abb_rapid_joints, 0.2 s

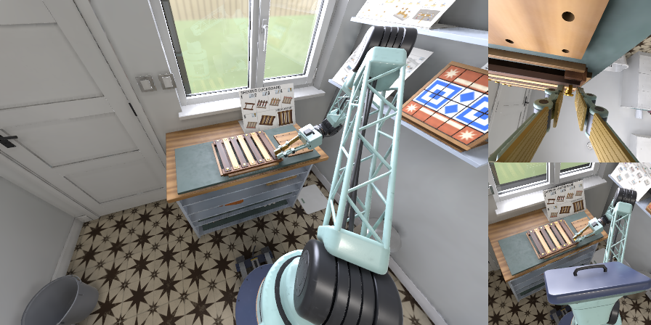R joints 41 62 94 44 85 16, 648 -233 75, -1 93 -37, -100 -2 -2, 24. Torso joints 160. Camera 55 185 749, 64 -21 -74, -32 -95 0
MoveAbsJ [41.4,62.1,93.9,44.0,85.1,16.2], vmax, fine, tool0;
g_MoveTo 23.9;
Set_torso [159.8];

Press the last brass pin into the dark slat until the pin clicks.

MoveAbsJ [41.3,62.1,93.9,43.9,85.0,16.2], vmax, fine, tool0;
g_MoveTo 29.8;
